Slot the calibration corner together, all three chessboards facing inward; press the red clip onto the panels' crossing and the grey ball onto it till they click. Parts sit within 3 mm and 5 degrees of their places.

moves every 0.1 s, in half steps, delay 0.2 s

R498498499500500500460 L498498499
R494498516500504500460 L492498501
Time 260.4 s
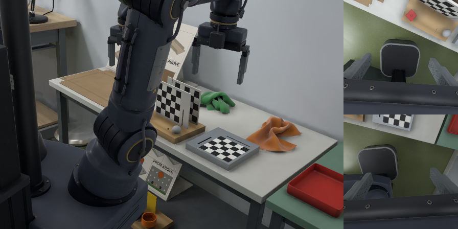C526 R535586492500600500590500457110e497524424 L473607558500600500590500457110e406527522

R486498544500510500460 L480498501
R481504571500522500500 L470498504
R478514587500538500460 L468498504
R478520587501550498460 L463498503
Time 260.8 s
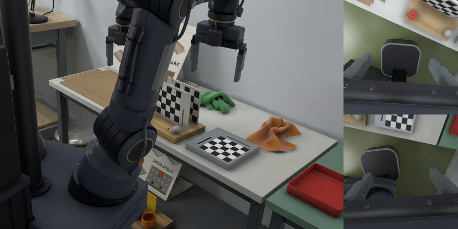C526 R533586501500600500586500449094e503524429 L469607558500600500590500457110e404527522

R479522582501556498460 L459498504
R480520578503558500460 L455500503
R483520575502556501500 L453500502
R483524578500556500500 L451498502
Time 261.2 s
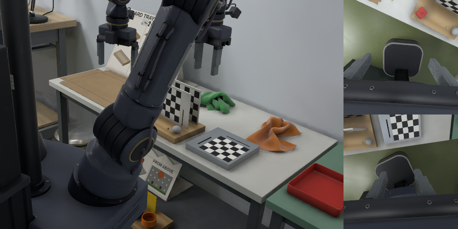C526 R529591519500600500561500420037e515526442 L461607559500600500590500457110e397525520

R482530579500558500500 L451498505
R482530579501558498500 L451500505
R482528579501556498500 L451500505
R482528579503556500500 L448498505
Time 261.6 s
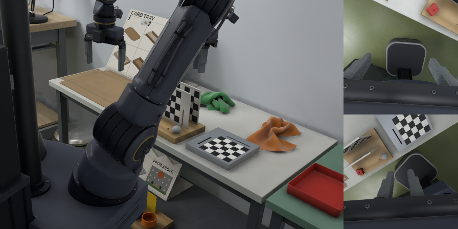C526 R526597536500600499523499403025e522530458 L451607560500600500590500457110e390524518

R480528578503556500500 L448498505
R481528576500558500500 L449498504
R484528576500558500500 L451500505
R487530576501556498500 L454500505
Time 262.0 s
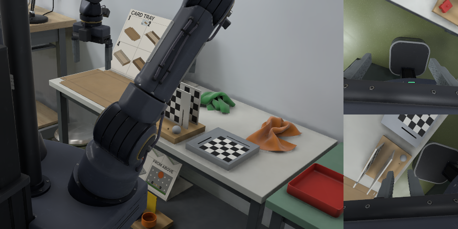C526 R522603553500600499482499402025e523535475 L441607562500600500590500457110e383524515

R484534573503556500500 L456498505
R481538576503554500500e487542576 L459498502
R483540578501550498500 L462500501
R484542571501540498500 L466500502
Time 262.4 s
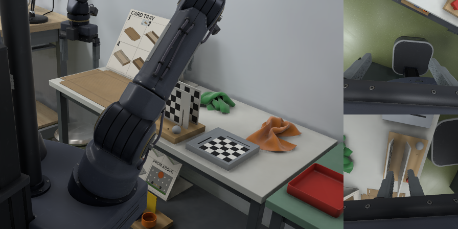C526 R519610569500600500444500417025e520543491 L432607563500600500590500457110e377524512

R485542554501524498500 L472500502
R491530532 L480498499
R498512511502502501500
hold
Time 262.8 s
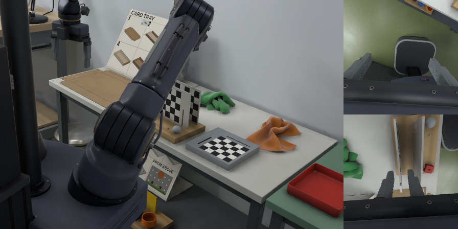C526 R516619581500600499429500430025e516551503 L426608564500600500590500457110e374524510

hold
hold
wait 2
R500496497 L500496497
hold
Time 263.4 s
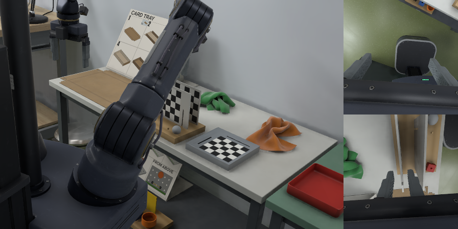C526 R516619581500600500429500430025e516551503 L425607564500600500590500457110e374524510

hold
hold
R498520499
R498544499
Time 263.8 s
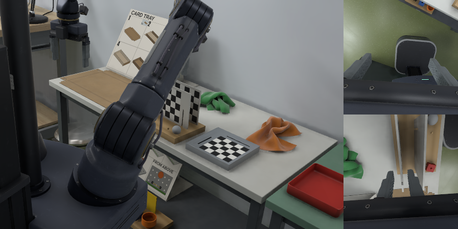C526 R516619581500600500429500430025e516551503 L425607563500600500590500457110e374524510

R497554497
R497550497
R497542497
R500532497
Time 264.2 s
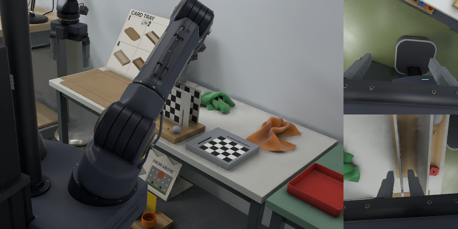C526 R515629581500600500429500430025e517553505 L425607563500600500590500457110e374524510

R500516497
hold
hold
R500498497500500500475
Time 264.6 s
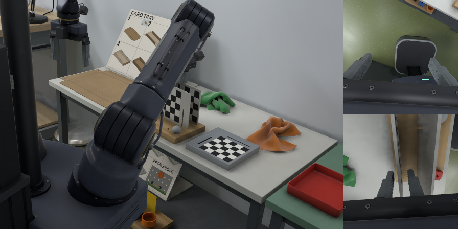C526 R515633581500600500429500430025e517554506 L425607563500600500590500457110e374524510

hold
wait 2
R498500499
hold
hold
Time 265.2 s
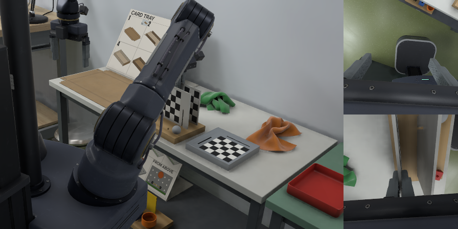C526 R515633581500600500429500430004e517554506 L425607563500600500590500457110e374524510

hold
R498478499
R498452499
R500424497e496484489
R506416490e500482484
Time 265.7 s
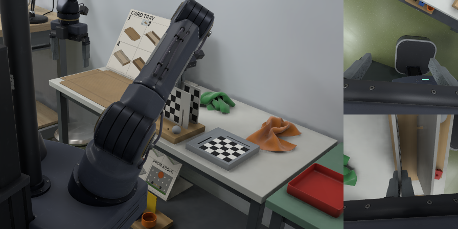C526 R515629582500600500429500430004e516553505 L425607564500600500590500457110e374524510

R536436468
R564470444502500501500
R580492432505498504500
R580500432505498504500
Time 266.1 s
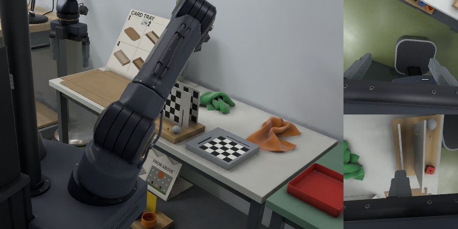C526 R522617576499600501429500430000e520548497 L425607563500600500590500457110e374524510

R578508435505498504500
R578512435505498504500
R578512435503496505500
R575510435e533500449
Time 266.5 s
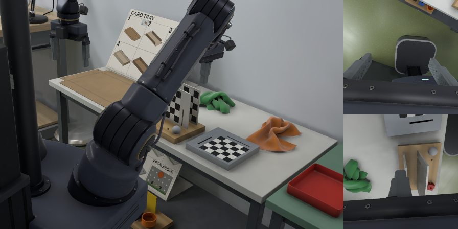C526 R537618564497600504430501429000e526544487 L425607563500600500590500457110e374524510

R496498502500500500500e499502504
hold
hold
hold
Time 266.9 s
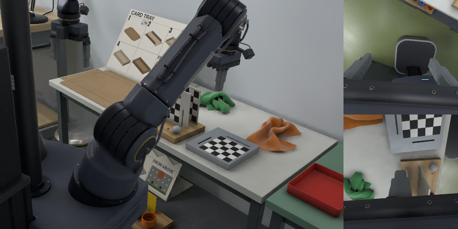C526 R542619559495600505431500428000e529543482 L426607563500600500590500457110e374524510

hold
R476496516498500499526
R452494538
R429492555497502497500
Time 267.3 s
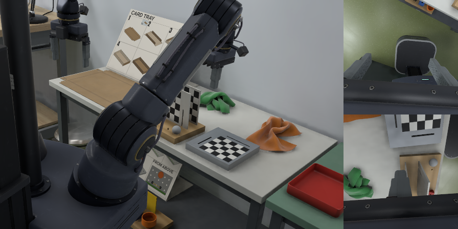C526 R541618560495600504431500428000e529543483 L426607563500600500590500457110e374524510

R419492563495504496500
R417494566494502495500
R422500562497502495500
R437510549498502496500
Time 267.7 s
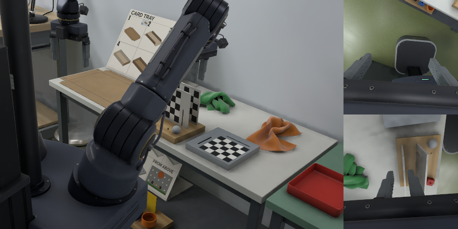C526 R525617573498600501430499429026e521546495 L425607563500600500590500457110e374524510

R454514532
R477510514
R495502503500500500500
hold
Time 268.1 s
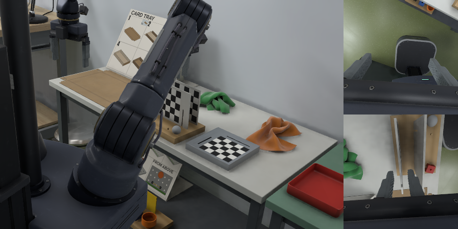C526 R515620581500600500429500430026e515550503 L425607563500600500590500457110e374524510

hold
R498522499e510510504
R497544500
R499554502
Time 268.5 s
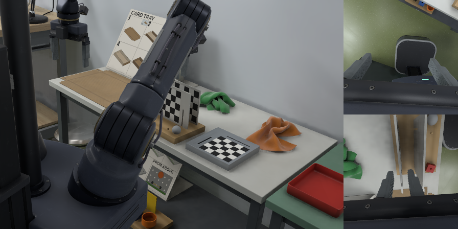C526 R515621581500600500429500430026e515551504 L425607563500600500590500457110e374524510

R500550500
R498542499
R498530499
R498516499
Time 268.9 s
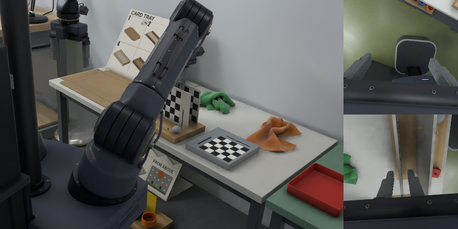C526 R515631582500600499429499430026e516553505 L425607563500600500590500457110e374524510

R500504497
hold
R500498497500500500474
hold
hold
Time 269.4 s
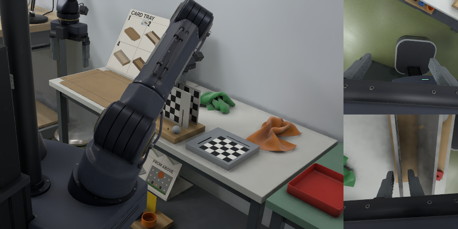C526 R515634582500600500429500430026e517554506 L425607563500600500590500457110e374524510

hold
hold
hold
hold
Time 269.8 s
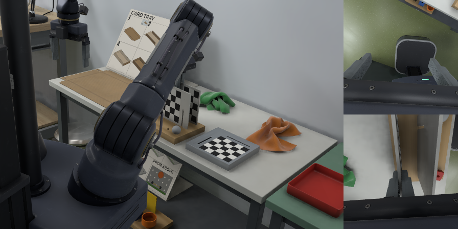C526 R515634582500600499429500430004e517555506 L425607563500600500590500457110e374524510

hold
R500474497
R500448497
R500422497
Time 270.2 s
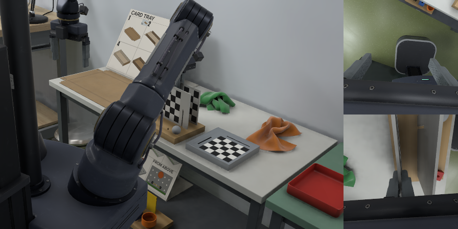C526 R515633582500600499429499430003e516554506 L425607564500600500590500457110e374524510

R505412494
R532436472502500501500
R563470446503498503500e540474445
R579494431505498504500e552476434
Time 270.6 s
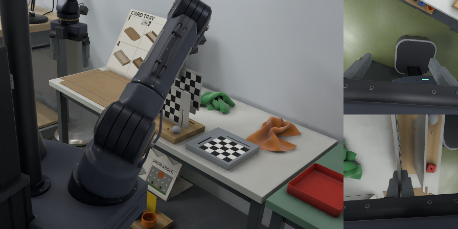C526 R518617580500600500429500430003e516549501 L425607564500600500590500457110e374524510

R581502430505498504500
R580506432503498503500
R579510433503498503500
R573510437503498503500
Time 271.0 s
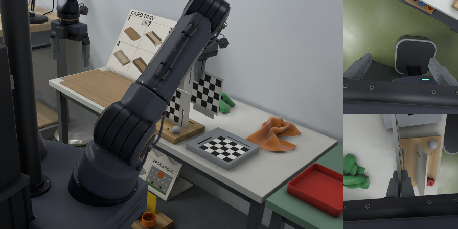C526 R535618565497600503430500428003e526544487 L425607563500600500590500457110e374524510

R576512434503498503500
R572514435502498504500
R567520441502498504500
R555524455e526508470
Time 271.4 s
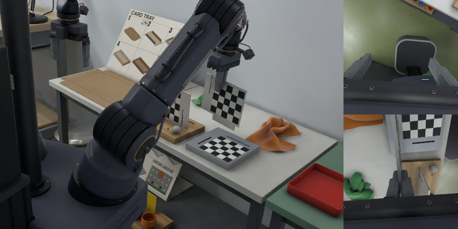C526 R549620554495600505431500427003e530542479 L425607563500600500590500457110e374524510

R536522470502500501500e521508481
R517512483
hold
R498498499
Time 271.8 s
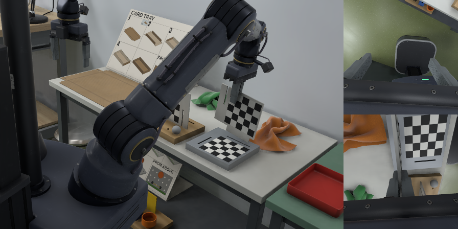C526 R559625545492599506432500427003e536543472 L426607563500600500590500457110e374523510

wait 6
R497500500
R496502499
R497504497
R497504497
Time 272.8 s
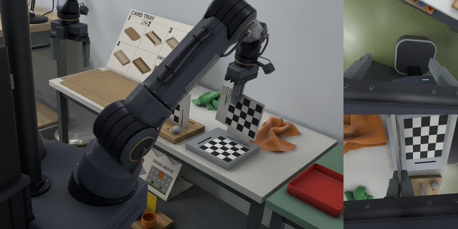C526 R559626546493600506432500427003e536543472 L426607563500600500590500457110e374523510

R498504499
R498504499
R498502499
R500502497
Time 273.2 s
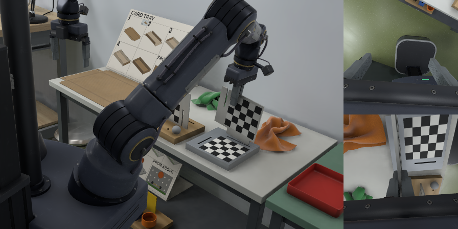C526 R559627546493600506432500427003e536544473 L426607563500600500590500457110e374523510

R501504496
R502504494
R501504496
R500506497500500497500
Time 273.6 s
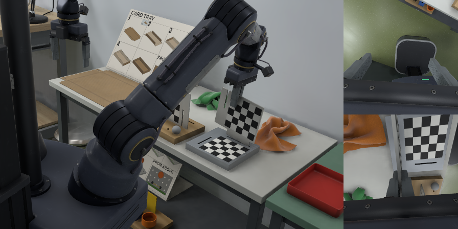C526 R559628545493600506432500427003e536544473 L426607563500600500590500457110e374523510

R497508500498500496500
R495506503495500496500
R495504503495500496500
R492504503497500495500
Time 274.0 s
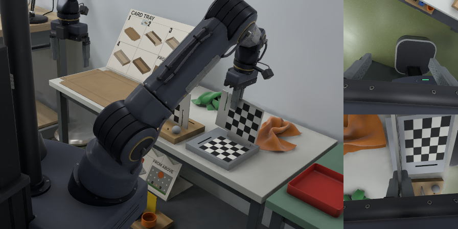C526 R559630545494600505432500427003e536544474 L426607563500600500590500457110e374523510

R492504503497500495500
R492506503495500493500
R493506505495500496500
R495508503497500497500
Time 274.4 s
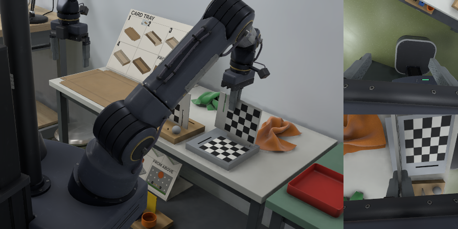C526 R558631546498600503432500427003e535544475 L426607563500600500590500457110e374523510

R496508502
R497510500
R497508500
R497506500
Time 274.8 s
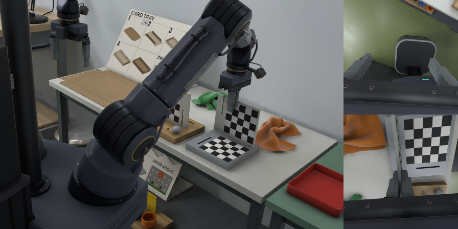C526 R558633547500600500432500427003e534545478 L426607563500600500590500457110e374523510

hold
hold
R498498499
hold
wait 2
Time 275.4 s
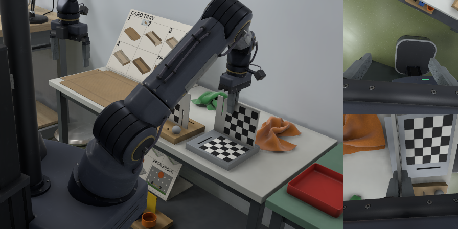C526 R558634547500600500432500427003e534545478 L426607563500600500590500457110e374523510

R498498499500500500522
hold
hold
hold
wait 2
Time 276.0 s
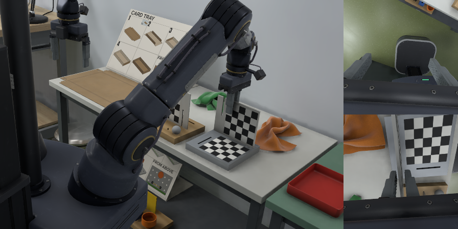C526 R558634547500600500432500427025e534545478 L426607563500600500590500457110e374523510

hold
hold
R498496499
R497478500
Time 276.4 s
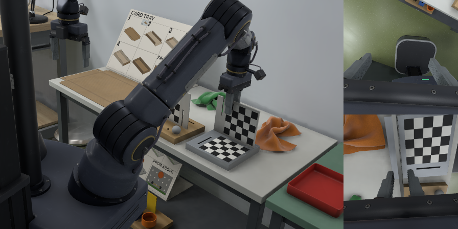C526 R558634547500600500432500427025e534545478 L426607563500600500590500457110e374523510

R495456503
R475438510
R453432520
R426446534
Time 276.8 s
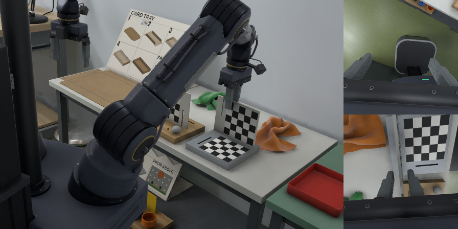C526 R556626548500600500431500427025e532543477 L426607563500600500590500457110e374523510

R410464543500502500500
R401478550
R400482551500502500500e473502537
R401488550502504501500
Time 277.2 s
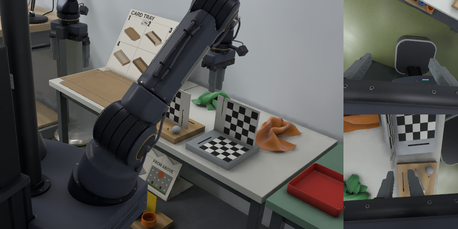C526 R538618557500600500431500428025e525540482 L425607563500600500590500457110e374523510

R403494545
R405498545500502500500
R405502545
R423508537
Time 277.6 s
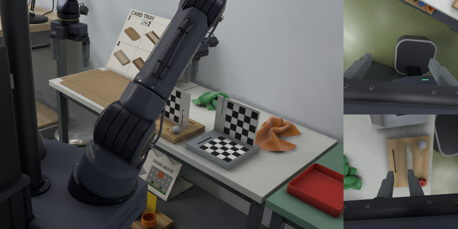C526 R518616567500600500429500429025e519541490 L425607563500600500590500457110e374523510

R448514524
R472510510
hold
hold
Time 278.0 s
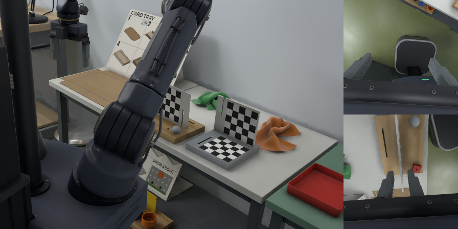C526 R506619573500600500429500429025e513543497 L425607564500600500590500457110e374523510

R501500498
R501502498
R501520498502502501500
R504542495e512514508
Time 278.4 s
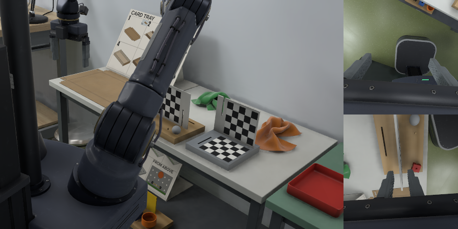C526 R506619573500600500429500429025e513543497 L425607563500600500590500457110e374523510

R504554495e514518512
R503554497e509518513
R500544497e505514512
R500534497e504512511
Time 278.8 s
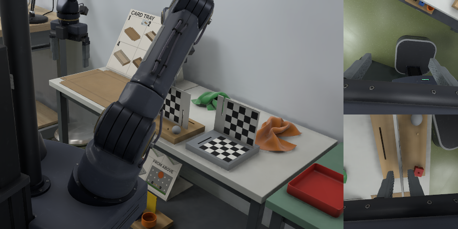C526 R506629573499600500429500430025e516546498 L425607563500600500590500457110e374524510

R501518498
hold
hold
R498498499501500498475
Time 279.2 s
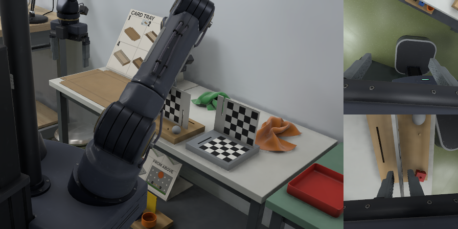C526 R506634573499600500429500430025e516547500 L425607563500600500590500457110e374524510

hold
R498498499500500500500
hold
hold
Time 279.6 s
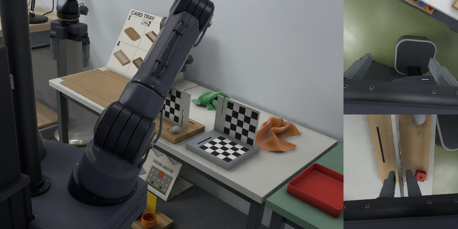C526 R506634573500600501429500430005e516547500 L425607563500600500590500457110e374524510

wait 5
R503498497
hold
hold
hold
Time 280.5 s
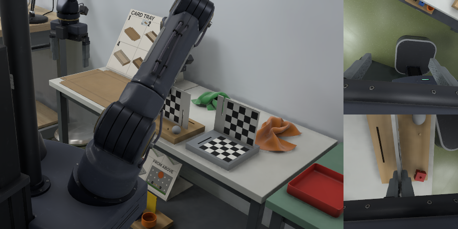C526 R506634573500600500429500430003e516547500 L425607563500600500590500457110e374524510

R498474499
R498446499
R501420498
R507408492
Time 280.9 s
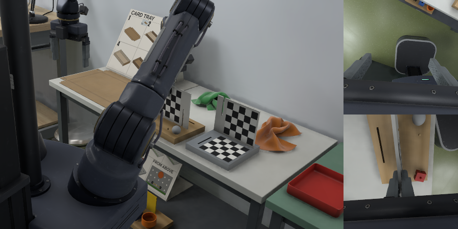C526 R506631573499600500429500430003e515546498 L425607564500600500590500457110e374524510

R524406473
R538418453500496500500
R543438447500480500500
R538454453498460499500e525484456
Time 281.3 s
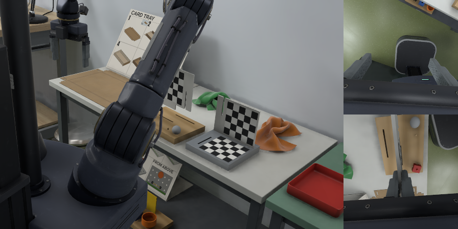C526 R510612569500600501429501430003e515539490 L425607563500600500590500457110e374524510

R533468462498450499500
R527474468500448500500
R525478471500448500500
R525478471500448500500
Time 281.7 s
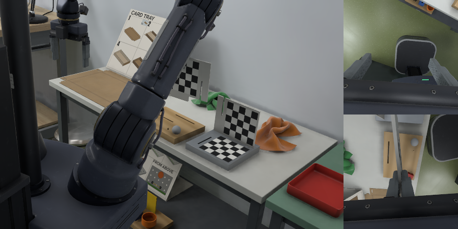C526 R517604561500600501448501415003e519537483 L425607563500600500590500457110e374523510

R523480470498446499500
R526482470498448499500
R526482470500446500500
R526484470500448500500
